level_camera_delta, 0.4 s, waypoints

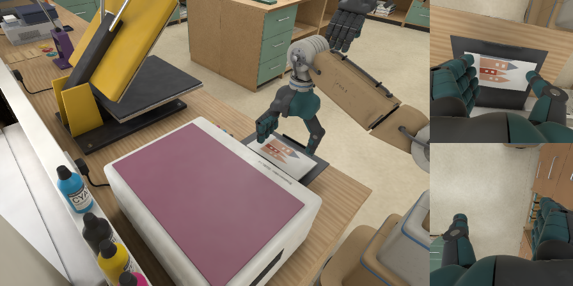R 551 388 1085, 0 100 0, -74 0 -67, 156, tips 0 -96 181, 43 93 184, 14 93 184, -14 93 184, -43 93 184. L 223 512 587, 2 100 0, 79 -1 -62, 115, tips 0 72 181, 43 -69 184, 14 -69 184, -14 -69 184, -43 -69 184. Camera 635, 0 67 74, 100 0 0

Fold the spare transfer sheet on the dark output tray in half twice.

R500500500500500500500 L491500497500519502501t500501500i500500500m500500500r500500500l500500500
